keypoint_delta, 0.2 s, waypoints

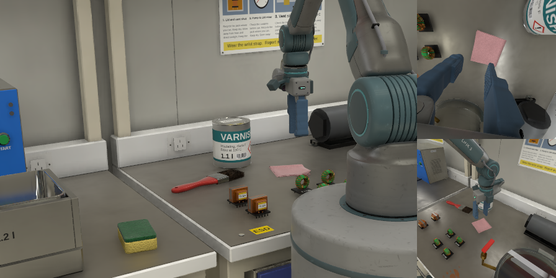R 227 370 1589, 0 100 1, -14 -1 99, 46. Camera 490, -1 24 97, 100 4 0

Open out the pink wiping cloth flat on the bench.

R500522501
